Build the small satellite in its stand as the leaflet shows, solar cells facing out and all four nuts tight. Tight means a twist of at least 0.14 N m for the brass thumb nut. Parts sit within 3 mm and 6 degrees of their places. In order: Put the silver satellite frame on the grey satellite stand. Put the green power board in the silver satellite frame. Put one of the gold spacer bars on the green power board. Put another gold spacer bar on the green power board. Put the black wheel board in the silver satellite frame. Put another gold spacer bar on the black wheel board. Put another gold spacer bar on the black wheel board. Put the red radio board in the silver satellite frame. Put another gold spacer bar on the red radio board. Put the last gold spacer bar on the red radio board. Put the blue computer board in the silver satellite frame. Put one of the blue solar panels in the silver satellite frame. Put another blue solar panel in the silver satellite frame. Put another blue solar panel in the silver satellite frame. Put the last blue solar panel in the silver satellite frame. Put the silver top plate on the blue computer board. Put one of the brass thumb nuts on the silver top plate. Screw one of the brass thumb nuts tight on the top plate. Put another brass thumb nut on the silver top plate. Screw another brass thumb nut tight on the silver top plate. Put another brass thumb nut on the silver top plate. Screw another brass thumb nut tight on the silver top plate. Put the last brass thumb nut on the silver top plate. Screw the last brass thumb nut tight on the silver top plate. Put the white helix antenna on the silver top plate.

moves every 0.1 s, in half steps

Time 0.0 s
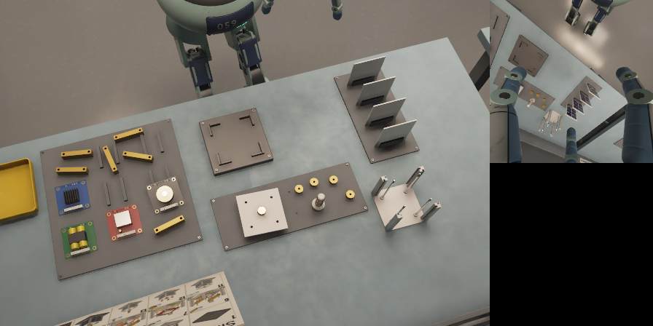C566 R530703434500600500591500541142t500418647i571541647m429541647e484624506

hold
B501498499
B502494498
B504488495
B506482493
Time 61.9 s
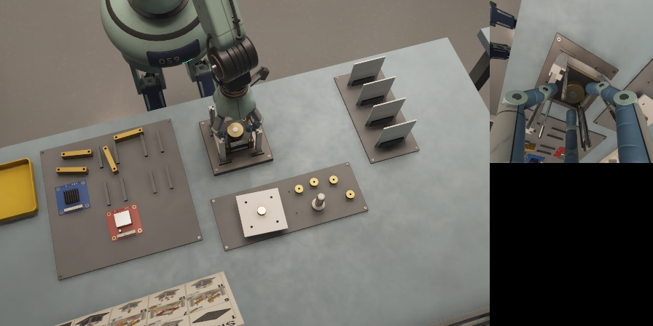C566 R494763393500600498525498403051t500467647i529517647m471517647e466635442

R500418498500502502500
R494420499500508502500
R486428499500516500500
R469448500500536498500
R457468501500558498500
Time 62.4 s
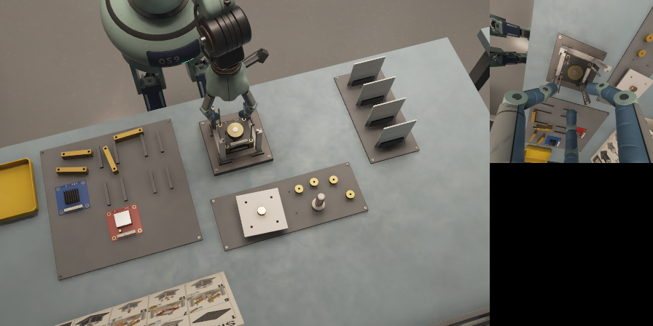C566 R490745393500600497505497400051t500467647i529517647m471517647e458629454

R444490503498578498500
R436502501499590496500
R430508504499594496500
R427510505499594496500
R430516502499594496500
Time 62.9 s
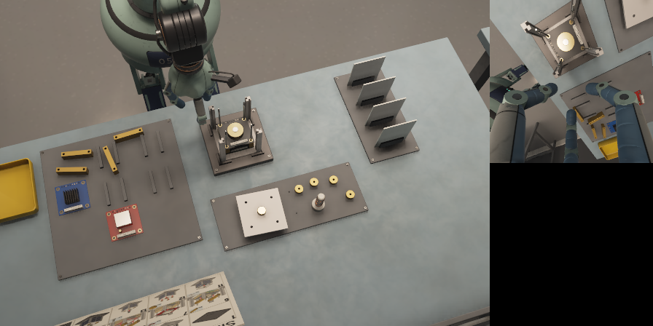C566 R471746394501600496427498431051t500467647i529517647m471517647e453627460

R433522500499594496500
R432532502498592498500
R434538505499590496500
R434540503499588496500
R433542500501588496500
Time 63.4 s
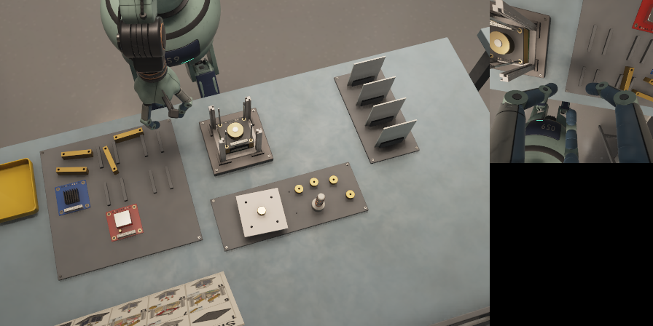C566 R453756395502600494401503512051t500467647i529517647m471517647e451627457

R433544500501588494500
R433544498499590494500
R433542500499586496500
R436538501501580496500
R445534501501572496500
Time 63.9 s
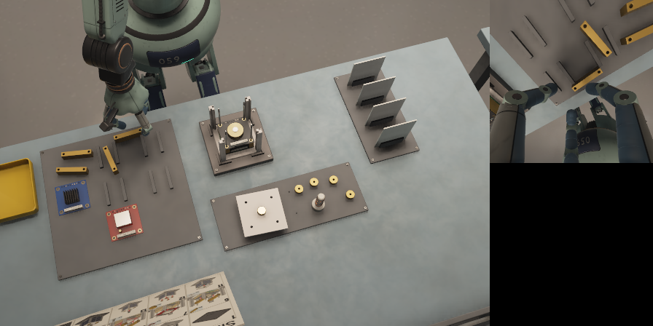C566 R435767395503600493441508581051t500467647i529517647m471517647e446631446

R453532500501560496500
R467528501500542498500
R478522499500526500500
R490512500500512500500
hold
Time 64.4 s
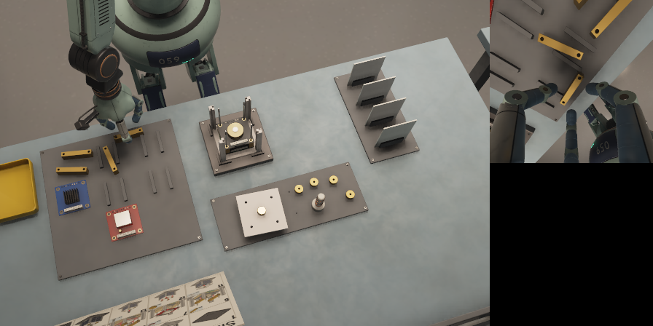C566 R428773395503600492468508594051t500467647i529517647m471517647e441634440

R500500502
hold
Rt500505500i496497500m505497500
R502506500
R502512500t500505500i496497500m505497500
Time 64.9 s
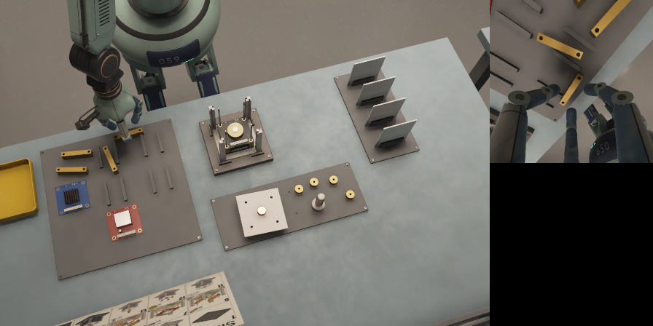C566 R428774396503600492467508594042t500472647i526515647m475515647e441634439

R502518502500502502500t500504500i496497500m504497500
R502524502t500503499i497498499m503498499
R504526503498500500500t500507498i491495497m509495497
R504526503t500502499i497499499m503498499
R502516502t500505499i493497498m507496498
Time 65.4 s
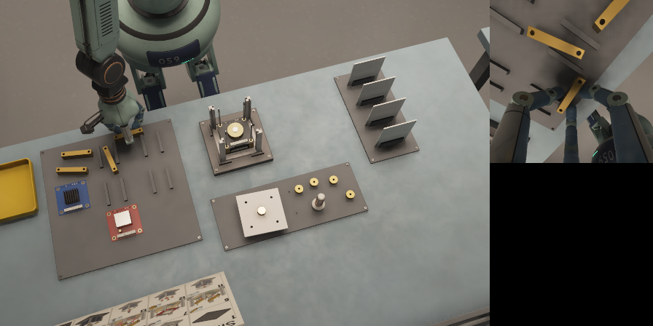C566 R429780396503600492468509594028t500478645i519511645m482510645e440637434

R500506502t500497501i503502501m497502501
hold
Ri504502502m495503502
Rt500504500i498499501m502499501
Rt500504501i497498501
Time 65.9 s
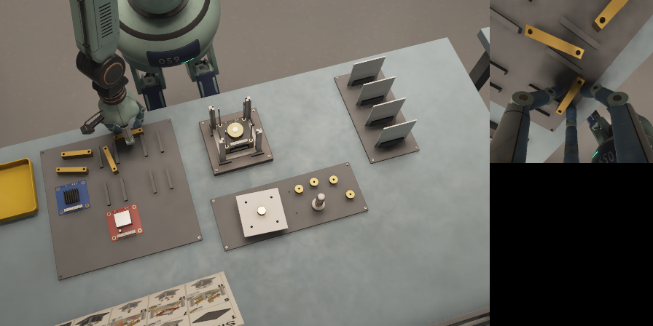C566 R429780396503600491468509594030t500477646i520512646m480511647e440638433

Rt500504500i496498500
Rt500505500i496497500m504497500
Rt500505500i496497500m504497500
Rt500505500i496497500m504497500
Rt500501500i496498500m505497500
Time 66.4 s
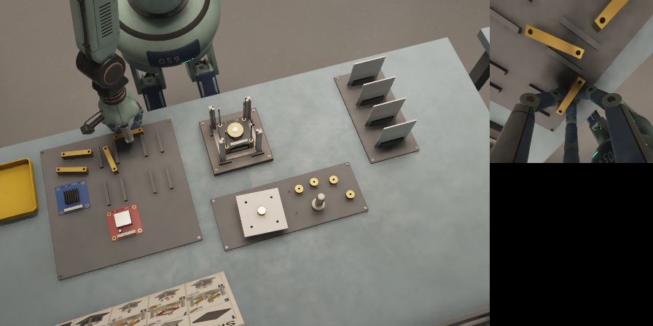C566 R429780396503600491468509594018t500483647i515509647m485509647e440638433

Ri499500500m505497500
Rt500499499m506497499
Rt500503499i497498499m503498498
Rt500508497i492495496m507495496
Rt500512495i487492493m511492492
